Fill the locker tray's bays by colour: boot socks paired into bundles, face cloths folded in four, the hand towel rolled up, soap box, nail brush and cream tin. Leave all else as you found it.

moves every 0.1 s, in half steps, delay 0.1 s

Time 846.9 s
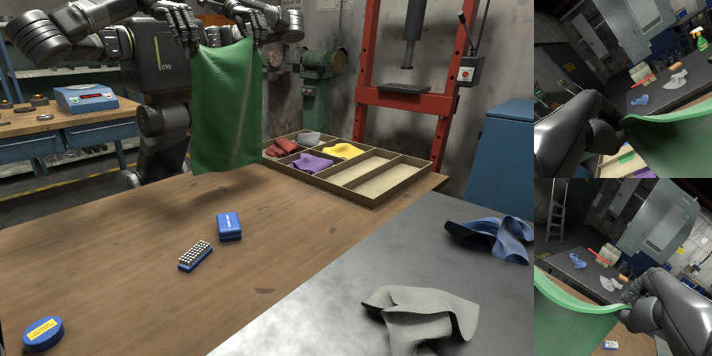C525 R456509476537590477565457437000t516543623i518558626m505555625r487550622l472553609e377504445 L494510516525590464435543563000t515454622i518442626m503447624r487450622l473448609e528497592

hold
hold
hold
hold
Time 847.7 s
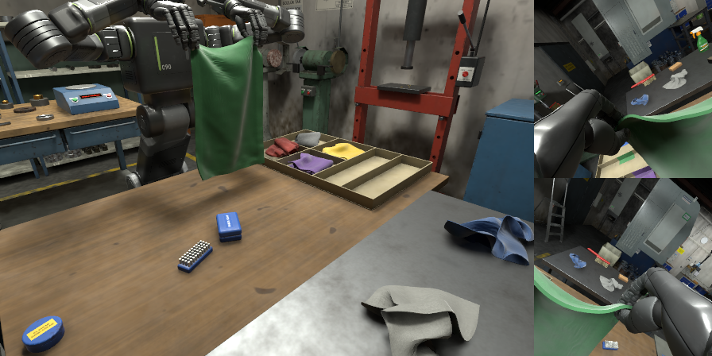C525 R456509476537590477565457437000t516543623i518558626m505555625r487550622l472553609e377504445 L494510516525590464435543563000t515454622i518442626m503447624r487450622l473448609e528497592

R501534497506500506500e480502499 L506534501505500504500e504502517
R504534495506500506500 L507534496505500504500e504516507
R510538489506500506500 L512538490506500506500e502520503
R517538482506500506500 L518536484507500507500e506526506
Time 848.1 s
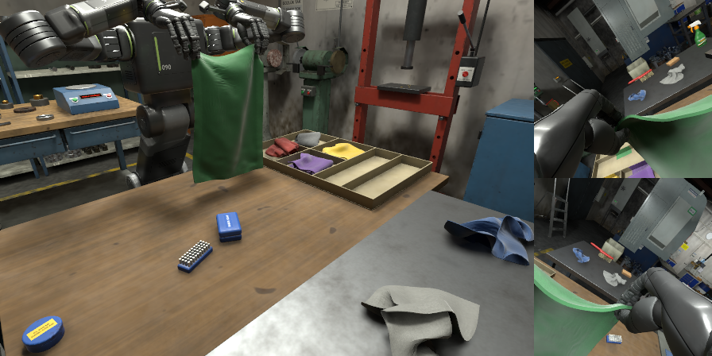C525 R456516476533592480567462436000t516543623i518558626m505555625r487550622l472553609e373505445 L495517516522592467434539564000t515454622i518442626m503447624r487450622l473448609e529498595

R521538477506500506500 L523538480507500507500e504524507
R522536476506500506500 L525536479504500507500
R524534478504500507500 L525534479506500506500
R525528476504500507500 L522530479506500506500
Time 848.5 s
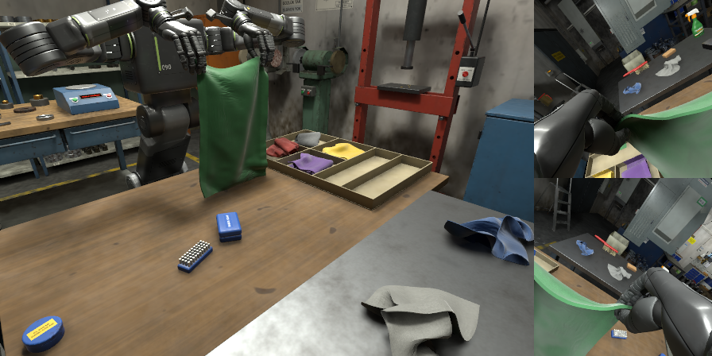C525 R460524471529594485568468434000t516543623i518558626m505555625r487550622l472553609e372510445 L500526511517594472432532566000t515454622i518442626m503447624r487450622l473448609e529502596

R527528475506500506500 L522528476503500505500
R527526475505500504500 L522526476503500505500
R524526475505500504500 L524528478505500504500
R524526475505500504500e508524502 L525526479505500504500
